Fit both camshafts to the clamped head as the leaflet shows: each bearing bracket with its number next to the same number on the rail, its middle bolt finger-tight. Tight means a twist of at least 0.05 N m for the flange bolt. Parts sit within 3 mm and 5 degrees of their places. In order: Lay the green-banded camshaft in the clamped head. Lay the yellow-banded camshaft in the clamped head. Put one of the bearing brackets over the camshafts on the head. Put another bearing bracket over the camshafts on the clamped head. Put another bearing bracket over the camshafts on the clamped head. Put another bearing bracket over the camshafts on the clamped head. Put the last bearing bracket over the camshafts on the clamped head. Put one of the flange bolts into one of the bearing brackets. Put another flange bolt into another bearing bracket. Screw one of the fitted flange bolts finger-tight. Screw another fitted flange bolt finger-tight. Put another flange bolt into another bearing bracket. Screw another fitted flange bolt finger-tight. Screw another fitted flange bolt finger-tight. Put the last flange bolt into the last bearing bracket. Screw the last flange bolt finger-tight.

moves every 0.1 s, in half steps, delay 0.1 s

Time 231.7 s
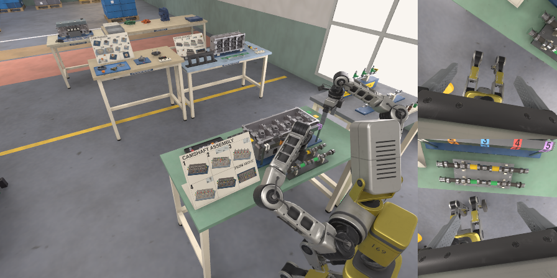C538 R649668508500600500572500570110e707645480 L583685434500600500572500570110e546663383

hold
R500496500 L500496500
R500486500e500486500 L500486500e500486500
R500472500e500470500 L500472500e500470500
R500458500e500460500 L500458500e500460500
R500450500e495456498 L500450500e503454501
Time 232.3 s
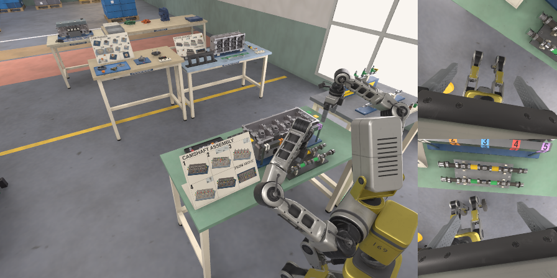C538 R649662508500600500572500570110e706640479 L583679434500600500572500570110e546657383

R500450500e495456498 L500450500e503456501
R500456500e497458499 L500456500e500458500
R500460500e500460500 L500462500e500460500
R500462500e500460500 L500462500e500460500
R500462500e500460500 L500460500e500460500
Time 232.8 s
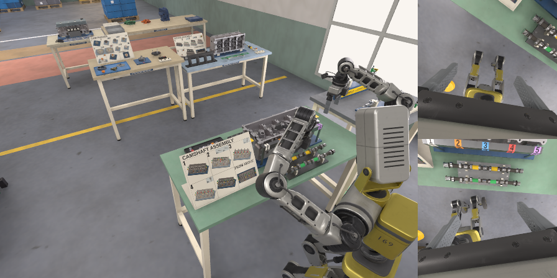C538 R649650508500600500572500570110e706628479 L583667434500600500572500570110e546646383

R500462500e503460501 L500460500e500460500
R500460500e503460501 L500462500e498460501
R500458500e500458500 L500460500e500460500
R500460500e500460500 L500458500e500460500
R500462500e503462501 L500462500e500460500
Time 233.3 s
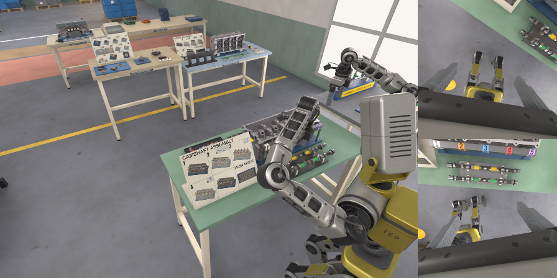C538 R649639508500600500572500570110e706617479 L583655434500600500572500570110e546634383

R500472500e506464504 L500472500e496464500
R500486500e505478502 L500488500e496480500
hold
L500500500
hold
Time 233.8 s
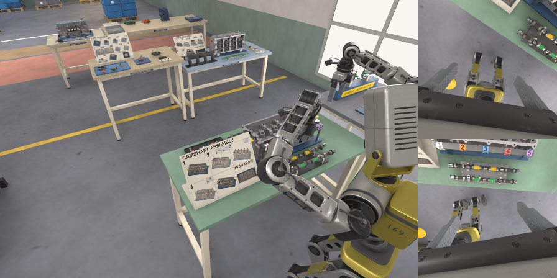C538 R649635508500600500572500570110e707612480 L583652434500600500572500570110e546630383

hold
hold
R503500501
R508502503500504500500
R518502506500510500500
R528504510501516502500
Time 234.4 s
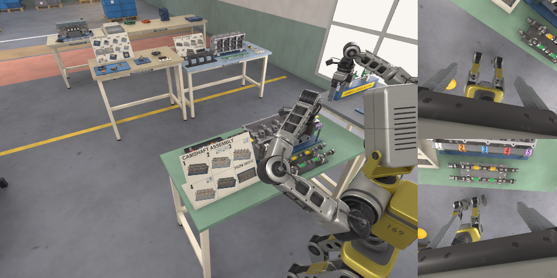C538 R651635508500600500574500567110e708613480 L583652434500600500572500570110e546630383

R539508514501520502500e532510493
R549514514499524503500e540512492
R556518515499530503500e546520491
R561524515497534503500e551528493
R565532516495536504500e555534492
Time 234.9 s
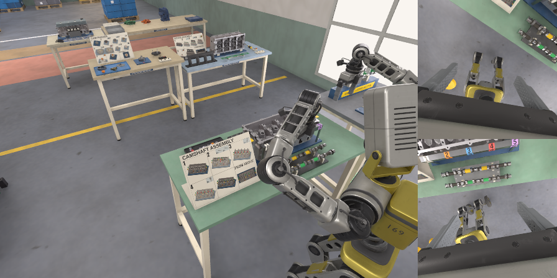C538 R664639512497600500589503546110e720618478 L584652434500600500572500570110e546630383

R566542513493536505500e558542493
R563552510492538506500e557550495
R557560506489538505500e554556499
R546568502486536504500e548564501
R532576497484532504500e540570507
